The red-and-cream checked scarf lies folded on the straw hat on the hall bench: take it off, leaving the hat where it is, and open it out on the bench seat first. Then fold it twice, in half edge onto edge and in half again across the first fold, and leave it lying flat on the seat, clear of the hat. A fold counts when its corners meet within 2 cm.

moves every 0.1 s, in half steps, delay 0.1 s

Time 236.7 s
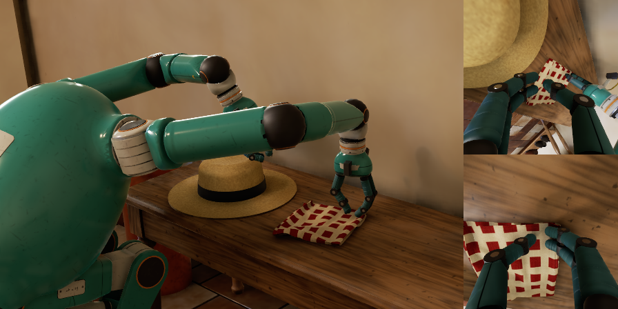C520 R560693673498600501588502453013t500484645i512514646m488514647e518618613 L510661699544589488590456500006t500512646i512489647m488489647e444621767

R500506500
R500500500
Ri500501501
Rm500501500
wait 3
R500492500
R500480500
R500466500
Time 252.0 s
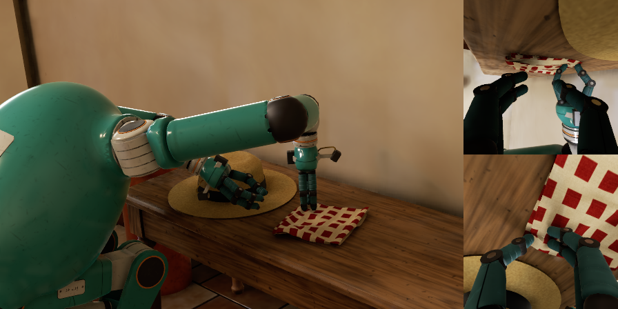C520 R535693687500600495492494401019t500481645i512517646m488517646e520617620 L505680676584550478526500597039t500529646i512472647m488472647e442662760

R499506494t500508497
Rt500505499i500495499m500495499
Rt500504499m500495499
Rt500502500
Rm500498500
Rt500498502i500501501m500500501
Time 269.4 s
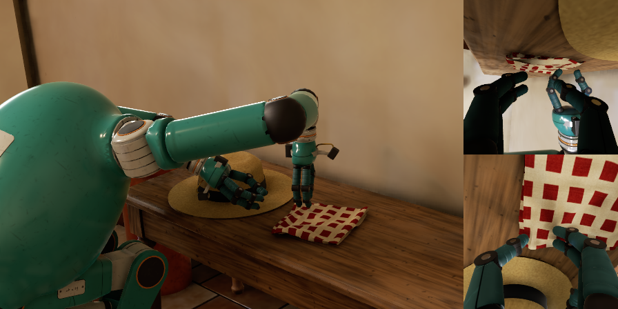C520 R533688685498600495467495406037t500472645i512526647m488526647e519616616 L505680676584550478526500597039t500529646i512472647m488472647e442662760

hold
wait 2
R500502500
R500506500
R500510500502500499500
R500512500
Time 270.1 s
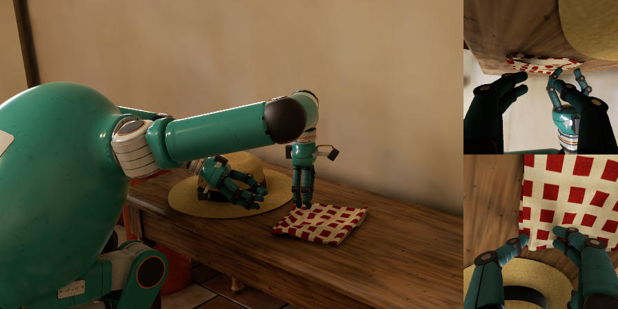C520 R533689685498600495467495406037t500472645i512526647m488526647e519616617 L505680676584550478526500597039t500529646i512472647m488472647e442662760

R500510500
R500508500
R500508500
R500506500
R500504500
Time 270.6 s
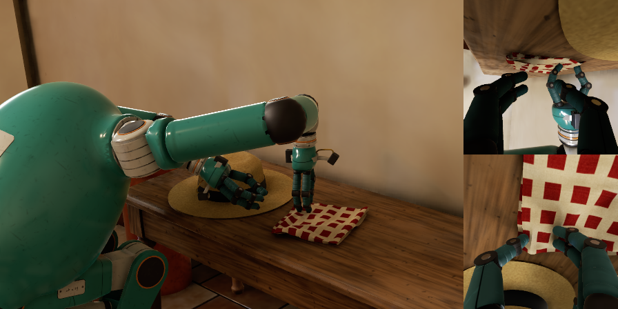C520 R533692685498600496467496406037t500472645i512526647m488527647e519616617 L505680676584550478526500597039t500529646i512472647m488472647e442662760

R500504500
R500506500
R500506500
R500508500
hold
R499508498t500498501
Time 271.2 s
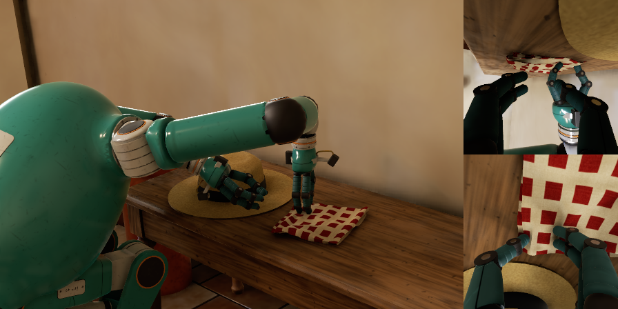C520 R533693685498600496467496406037t500474645i512527647m488527646e519616617 L505680676584550478526500597039t500529646i512472647m488472647e442662760

R500500500m500499500
Ri500500499
hold
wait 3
R499504498
hold
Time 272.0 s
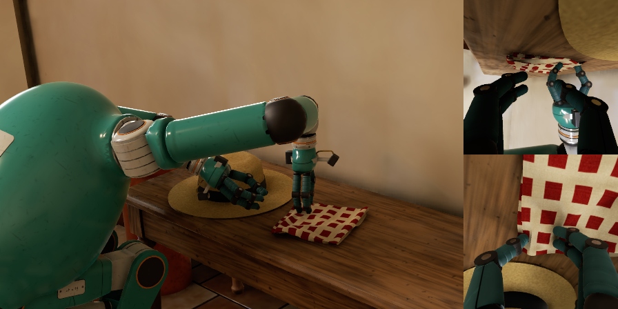C520 R533693685498600496467496406038t500472646i512527646m488527646e519616617 L505680676584550478526500597039t500529646i512472647m488472647e442662760

hold
R500506500t500503500i500497501m500497500
R500506496t500505499i500498500
R499506494t500510498i500494499m500493499
R498506490t500514495i500490497m500489497
R496506491
R497504493t500509497i500492498m500492498
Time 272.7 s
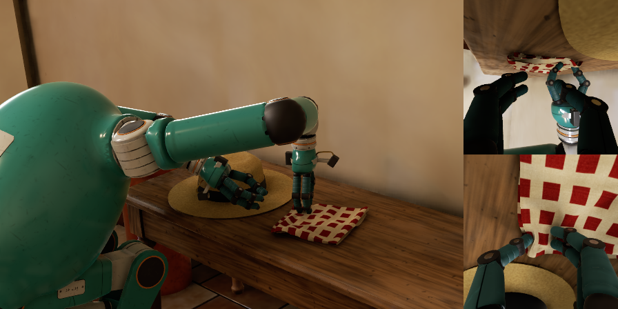C520 R533693684498600496467496406023t500481644i512521645m488521645e519617616 L505680676584550478526500597039t500529646i512472647m488472647e442662760

R497504493m500494499
R499504492t500504500i500496500
R499502492t500503500i500497500m500496500
R498504495t500504500i500497500m500496500
R498504495i500497500m500496500
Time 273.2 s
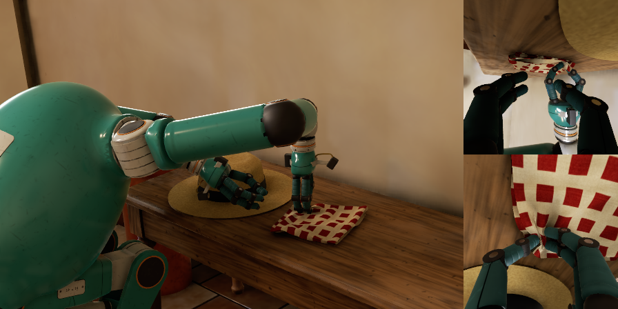C520 R532693682498600496468496406007t500489641i512513644m488512643e518617614 L505680676584550478526500597039t500529646i512472647m488472647e442662760

Rt500504499i500496500
Rt500505499m500496500
Ri500496500
Rt500505499
Rt500504499
Rm500496499
R499506498t500507497i500494498m500494498
R498506496t500508497m500493498
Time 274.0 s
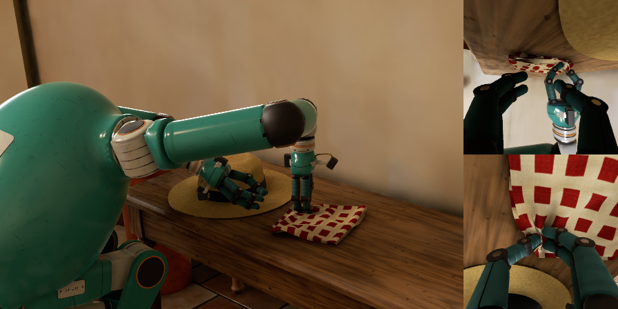C520 R532693682498600496467496406001t500492642i512510645m488510644e518617613 L505680676584550478526500597039t500529646i512472647m488472647e442662760

Ri500494498
hold
Rt500508497i500494498m500493498
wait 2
R499502498t500509497i500494498
R499496498t500509496
R500490500i500493498m500492497
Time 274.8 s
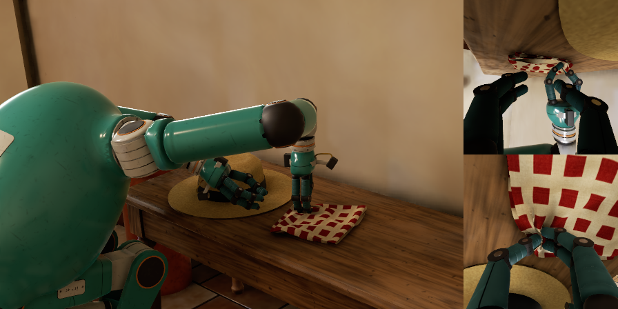C520 R532693682498600496467496406000t500493643i512508644m488509645e518617613 L505680676584550478526500597039t500529646i512472647m488472647e442662760

R501484502t500509496
R504480500
R507480501m500492497
R508478503t500509496m500491497
R508478503
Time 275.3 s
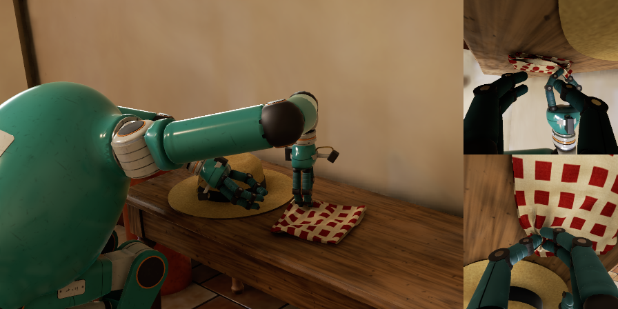C520 R533688682498600496467496406000t500493643i512507645m488509645e518616613 L505680676584550478526500597039t500529646i512472647m488472647e442662760

R505486502i500494498
Rt500510495i500493497
hold
hold
R503498497 L507500501501504508500t500508500i500492500m500492500
R507496495 L515502504505506515500t500517500i500484500m500483500
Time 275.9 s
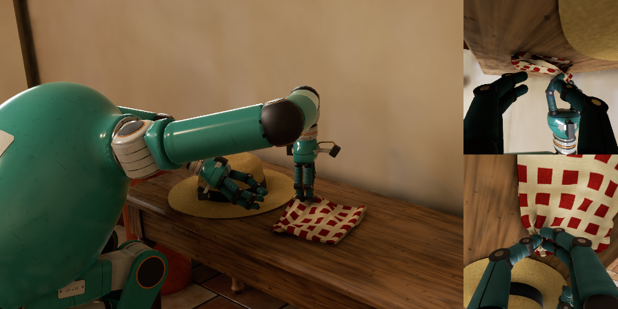C520 R534686682498600496468496406000t500493643i512507645m488508645e518616613 L505680676583551477526500596040t500529646i512472647m488472647e442662760

R506496493 L520502506505506517500t500524500i500477500m500476500
R506496493 L519502504505508517500t500525500i500475500m500475500
R507494495 L518502505506508519500
R507494495 L518502507506508519500i500490499
R505494496 L519502504504508518500
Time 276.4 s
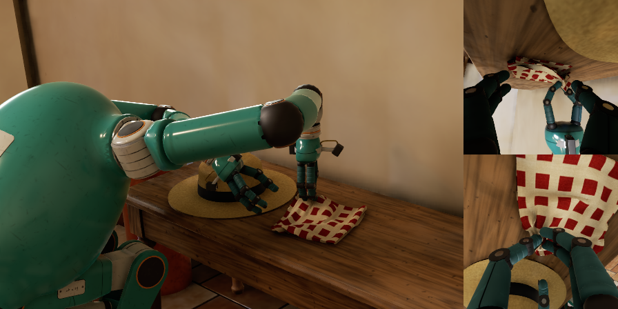C520 R536684680498600496467496406000t500493643i512507645m488508645e517616611 L510681677571566475534500594100t500560646i512442647m488442647e444655760

R506494493 L519502504504506518500e510470493
R506496493 L518504505506506519500
R506496493 L518502507506508519500
R505496496 L518504505505508517500
R505496496 L515506504505508517500
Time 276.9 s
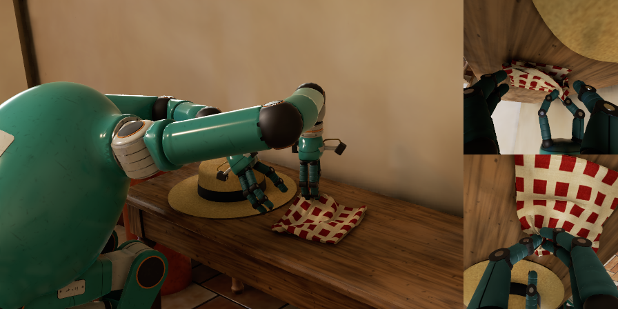C520 R537683679498600496467496406000t500493643i512507645m488508645e517616610 L515682679558577473539502592102t500560646i512440647m488441647e446649758

R503496497 L512508501504506514500
L509510500503504512500
L506512499504504509500
L504514498503504507500
L502514499501504508500
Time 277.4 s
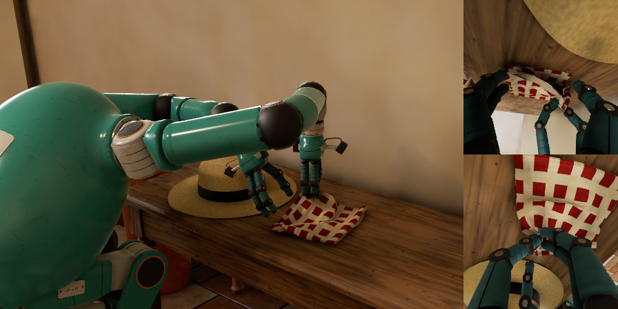C520 R537683678498600496467496406000t500493643i512507645m488508645e517616610 L517685679547584474544504590102t500560646i512440647m488441647e448647754

L504514498502502510500
L504514498504502509500
L504512498503504507500
L503508501
L500502500501500502500
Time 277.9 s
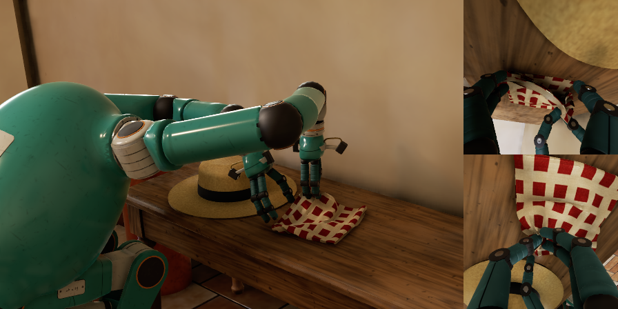C520 R537683678498600496467496406000t500493643i512507645m488508645e517616610 L517689678540588474546505589102t500560646i512440647m488441647e449647751

hold
hold
L508500499498504501500t500495500i500505500m500503500
L514502498496506502500m500504500
L516502497496508502500
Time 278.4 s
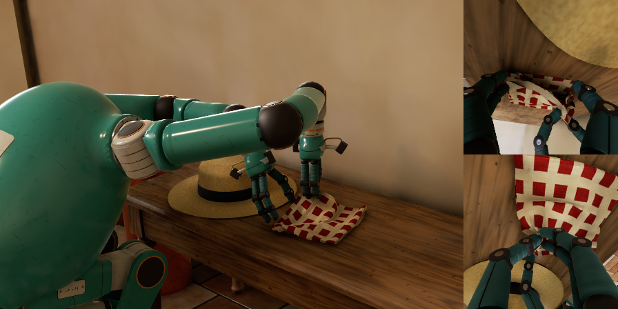C520 R537683678498600496467496406000t500493643i512507645m488508645e517616610 L518689678538588473547506588099t500558646i512443646m488442647e449647750

L516502497496508502500t500497500
L514500496t500500499
L511502495t500499500i500504500m500503500
L508502494t500493501i500508501m500507501
L507502495t500501500i500499500m500501500
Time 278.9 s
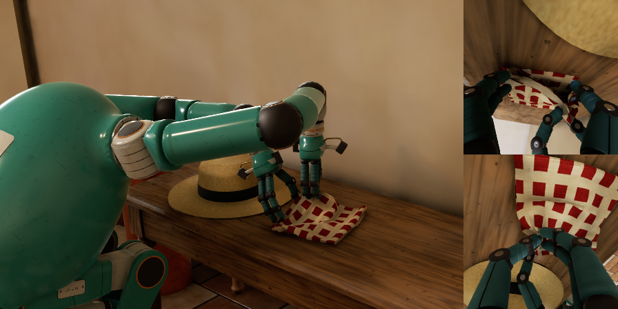C520 R537683678498600496467496406000t500493643i512507645m488508645e517616610 L522689677536588470551509586091t500555645i512447646m488446647e449647747

L505500498t500502500i500497500m500498500
Lm500497499
L500500500
hold
hold
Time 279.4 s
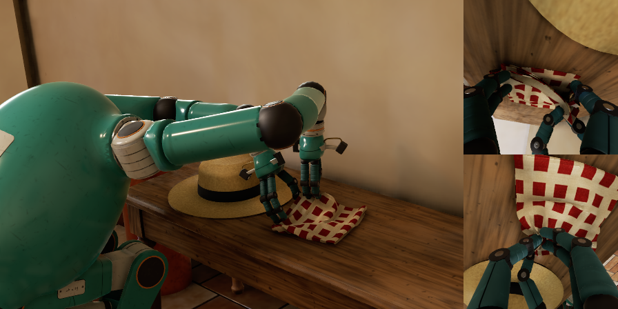C520 R537683678498600496467496406000t500493643i512507645m488508645e517616610 L523689676536588470551509586093t500556646i512446647m488446647e450647746

L499504498501502502500
L498508496501504502500
L498510496500504500500
L499510498
L499506498
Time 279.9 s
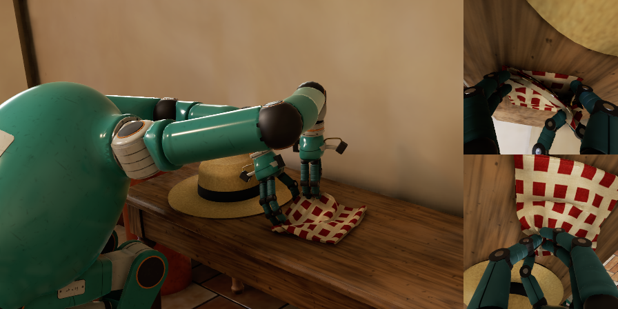C520 R537683678498600496467496406000t500493643i512507645m488508645e517616610 L522691676535588469552509585093t500556646i512446647m488446646e450647745

L499506498
L500506500
L500506500
L500508500
L500510500
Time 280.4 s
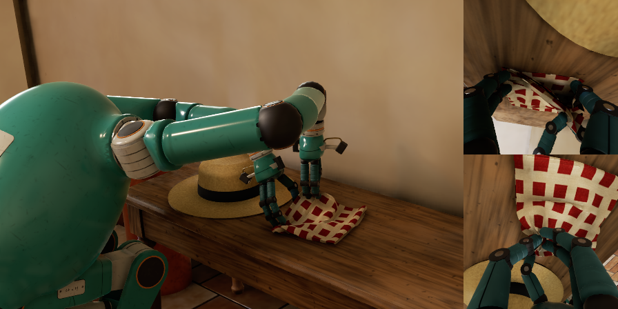C520 R537683678498600496467496406000t500493643i512507645m488508645e517616610 L522692676536588469552508585093t500556646i512446647m488446646e449648745

L500500500500500500500
hold
hold
hold
hold
hold
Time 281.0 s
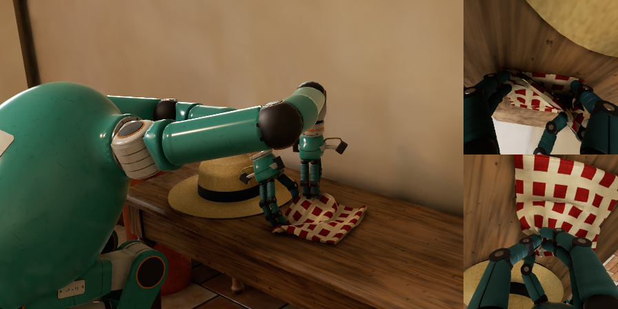C520 R537683678498600496467496406000t500493643i512507645m488508645e517616610 L522692676536588470552508585093t500556646i512446647m488446646e449648745

L501502502497500503500t500499500
hold
L500504500
L500504500498500501500
hold
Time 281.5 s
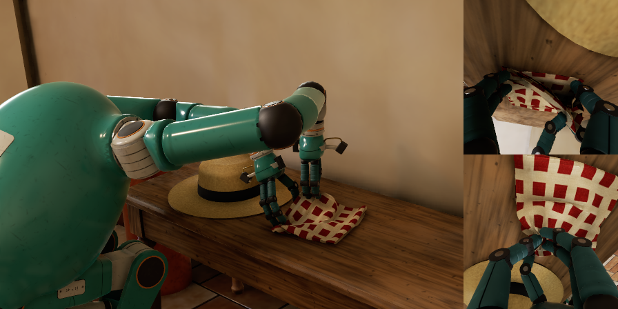C520 R537683678498600496467496406000t500493643i512507645m488508645e517616610 L523692676535588469552509585093t500556645i512446647m488446646e449648745

hold
hold
L500500500500500500500t500499500
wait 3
R499500498 L500504500t500503500i500498500m500497500
R498500496 L500506500499500503500t500505500i500496500m500496500
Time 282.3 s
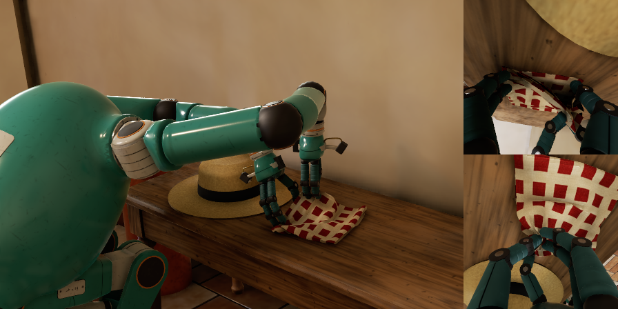C520 R537683678498600496467496406000t500493643i512507645m488508645e517616610 L523692676535588468552509585092t500555645i512446647m488446646e449648746

R498500496 Lt500506500i500496500m500495500
R497500497 Lt500506500i500497500m500497500
R497500497 Lt500509499i500496500m500496500
R498500496 Lt500509499
Lt500508499
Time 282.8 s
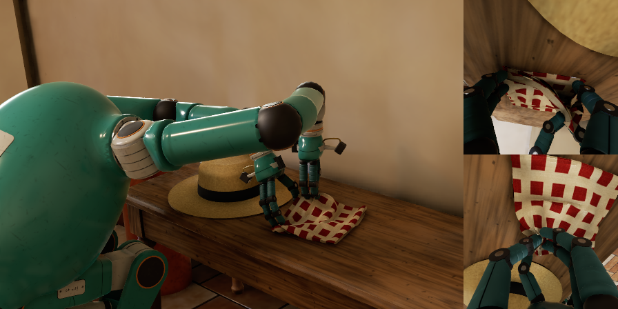C520 R537683677498600496467496406000t500493643i512507645m488508645e516617609 L522692676535588468552510585101t500560646i512441647m488441647e450648745

hold
R500502500
hold
Lt500502500
Lt500501500
R500500500 L502506504
L503506507t500499500
L506506508
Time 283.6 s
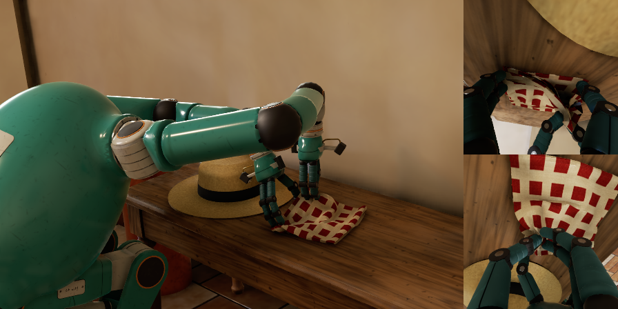C520 R536683677498600496467496406000t500493643i512507645m488508645e516617608 L523692676535588469553509585108t500565645i512439647m488439647e449648745

L507506510
L506508508500500500500
L502508505502500499500t500501500
L502508504
hold
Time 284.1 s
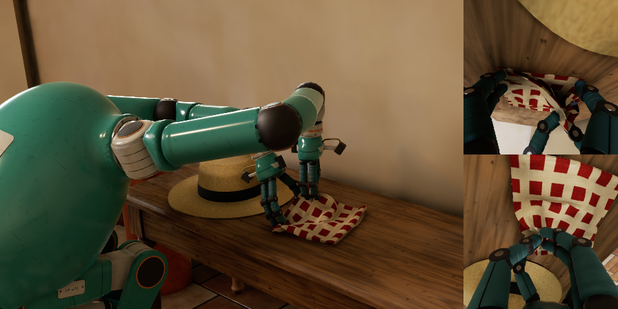C520 R536683677498600496467496406000t500493643i512507645m488508645e516617608 L523692677536588470553508585107t500563645i512439647m488439647e449648746

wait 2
L501498502497500503500
L500492500493500505500
L496490491
L490494483496500502500t500499500
L486498478496500502500
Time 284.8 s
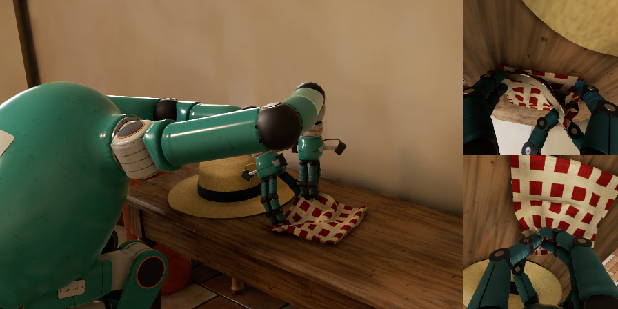C520 R536683677498600496467496406000t500493643i512507645m488508645e516617608 L523691677534588467552511584107t500564645i512439647m488439647e450648746

L487500480
L492500486497500503500
L498502495495500504500
L501504502495500504500
L501506502495500504500
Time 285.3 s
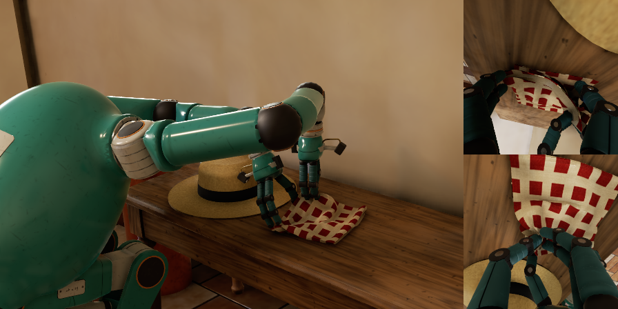C520 R536683677498600496467496406000t500493643i512507645m488508645e516617608 L521691672532588465552515584106t500563645i512439647m488439647e450648744

hold
hold
L503506503
L505506507
L506506508
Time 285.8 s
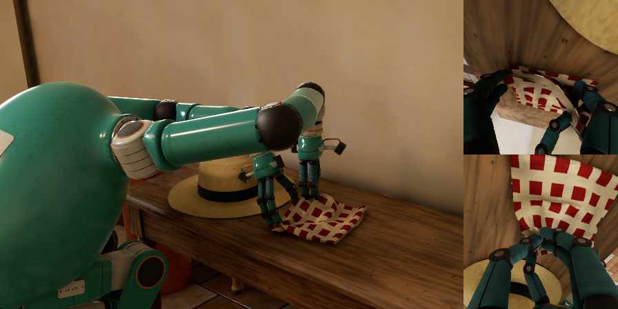C520 R536683677498600496467496406000t500493643i512507645m488508645e516617608 L521690673531588464552516584105t500562645i512439647m488439647e450648744

L506506508
L506506508t500503500
L507506510
L507506510t500504500
L506506508t500505500
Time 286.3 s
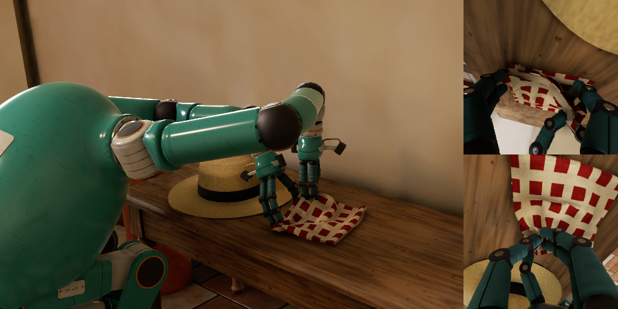C520 R536683677498600496467496406000t500493643i512507645m488508645e516617608 L522690674531588463552517584104t500560646i512439647m488439647e450648744

hold
L502508505t500505499
hold
Lt500505499
hold
Lt500500499i500503500m500503500
L502508505t500495501i500504501m500504501
L504508509497500503500t500489501i500508501m500508501
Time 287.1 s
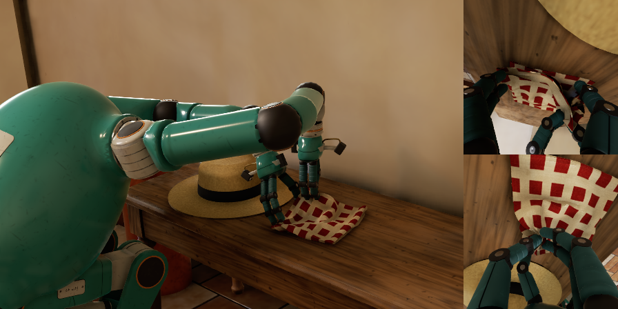C520 R536683677498600496467496406000t500493643i512507645m488508645e516617608 L523690675531588463552516584104t500562645i512440647m488440647e450648745

L504506509495502504500t500485501i500511501m500511501
L501508508t500486501
L500508504497504503500t500488500i500507500m500508500
L502508504t500493500
L502508504497502503500t500491499i500505499m500506499
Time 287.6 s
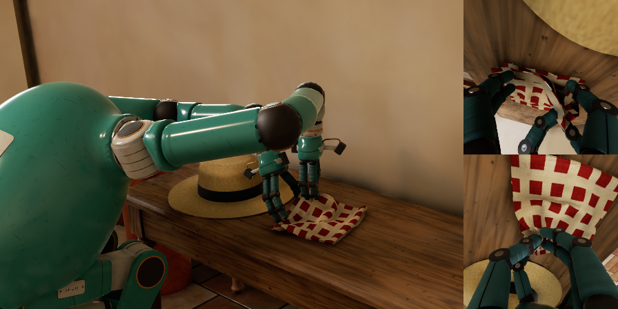C520 R536683677498600496467496406000t500493643i512507645m488508645e516617608 L524690677530588462554518582079t500548646i512452648m488452648e449648746

L502508504497502503500t500490499i500507499m500507499
L499510503502502499500t500505499i500497499m500496499
L497510499507502495500t500508500i500495500m500494500
L497512497510500493500t500511500m500494500
L500512500510500493500t500510500i500498500
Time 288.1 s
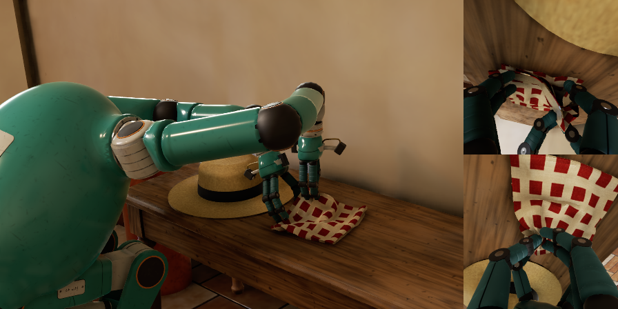C520 R536683677498600496467496406000t500493643i512507645m488508645e516617608 L524691678531588464556514582076t500546645i512452647m488452647e449648746

Lt500509500
L501508502502500499500
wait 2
L502508504
Lt500505500i500497500m500498500
L499508503
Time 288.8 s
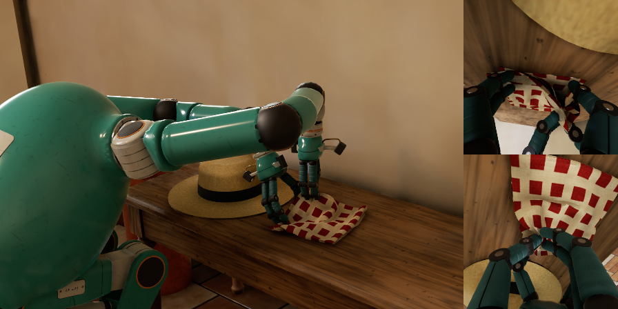C520 R536683677498600496467496406000t500493643i512507645m488508645e516617608 L524692677534588468556509582084t500552645i512451647m488451647e449648746

R499500498 L498510501t500507500i500495500m500496500
R498500496 L497510499501500502500
R498502496 L497508499t500507499i500494499m500496500
R498502496 L497508499i500495499
L497508499500498500500t500507499i500493499m500496500
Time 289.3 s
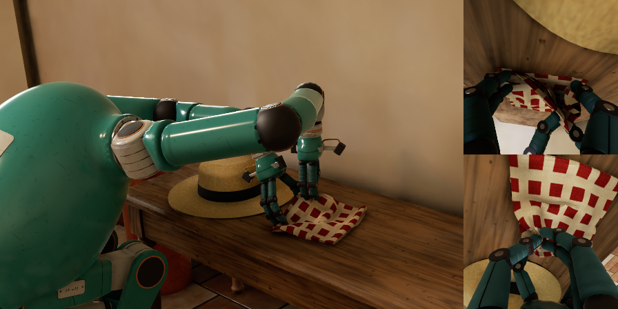C520 R536683676498600496468496406000t500493643i512507645m488508645e516617608 L523692677534588468556508582093t500557645i512446646m488447647e449648745

R499500498 L497508499
R499500498
R499500498 L500506500
Lt500502500
Lt500501500i500499501
Li500500501
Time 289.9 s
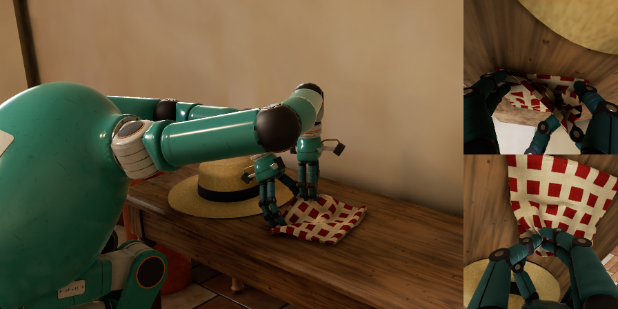C520 R536683676498600496467496406000t500493643i512507645m488508645e516617607 L523692676535588469556507583102t500561645i512440646m488444647e449648745

Lt500499501i500501501
L499508503501500502500t500496501i500503500m500502500
Lt500494501i500505500m500503500
R499502498 L497508499500500500500t500495501i500503500m500502500
R497500497 L497508497t500499500i500500501m500497500
R496500495 L497508497t500502500i500498500m500494500
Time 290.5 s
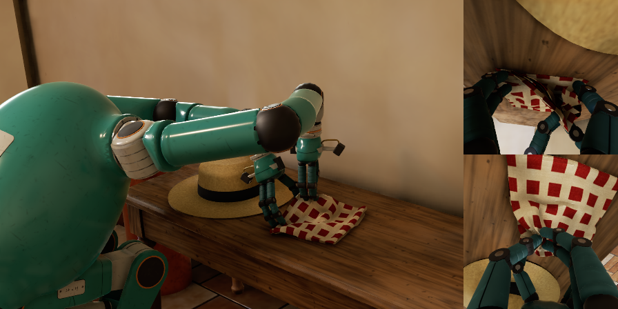C520 R535683676498600496468496406000t500493643i512507645m488508645e516617607 L523692676536588469556506583098t500559645i512443646m488446647e449648745

R498500495 L496508495501502502500t500503500i500496500m500494500
R498500495 L496508495t500504500i500495500m500495500
R498500495 Lt500504500i500495500
R498500495 L498508496t500505500i500494500m500497500
R498502495 L498508496t500505500i500495500
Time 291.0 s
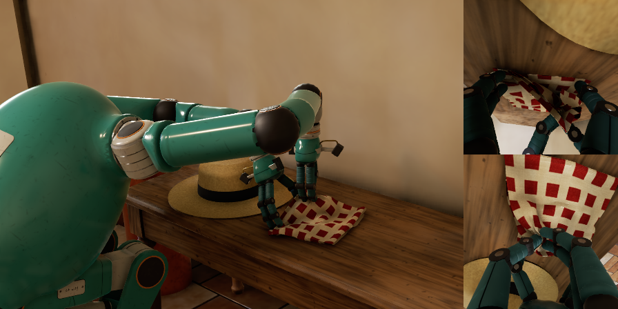C520 R535683674498600496467496406000t500493643i512507645m488508645e515617606 L522692675535588469556506582108t500563645i512438647m488438647e450648745

Li500496500
L498508501i500497500
hold
Li500499500
Lt500501500
Lt500498500
Lt500494501i500503501m500503500
Lt500490502i500507502m500506501
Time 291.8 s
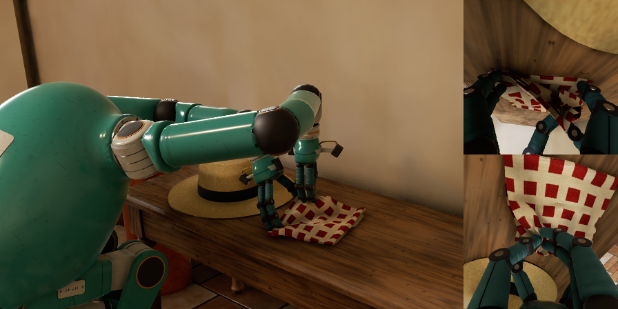C520 R534683674498600496467496406000t500493643i512507645m488508645e515618605 L522692675536588469557506582114t500566645i512434647m488437647e450648745

R500500500 Lt500489502i500508502m500507501
R497500499 L497508497t500492502i500506501m500502501
R496500495 L496508495500500500500t500501501i500499500m500494500
R497500493 L496510495t500506499i500496499m500490499
R497500493 L498510495t500507499i500495499m500491499
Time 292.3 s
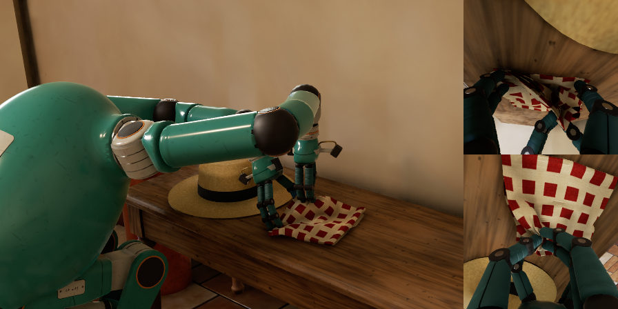C520 R534683673498600496467496406000t500493643i512507645m488508645e514618604 L521692674536588469556505582108t500563647i512436647m488439648e450648745

R495500493 L498510496t500509498i500493499m500493499
R495502493 L497508497t500508498i500494499
Lt500507498i500495499
Li500497500
R500500500 Lt500503500
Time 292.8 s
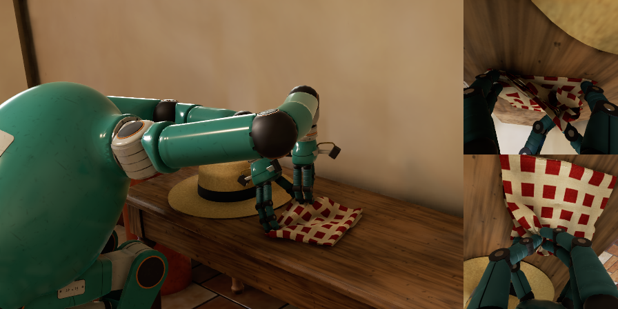C520 R533683672498600496468496406000t500493643i512507645m488508645e514618602 L521692673536588469556506582126t500573644i512429646m488430647e450648745

Lt500501500
Lt500500501
Lt500499501
L501498502t500498501i500500499
R500500500502500499500 L500492504t500495502i500502501m500502501
R497498499515500495500 L501490508t500491503i500505502m500505502
R496498495529500492500 L500490511t500488503i500508503m500508502
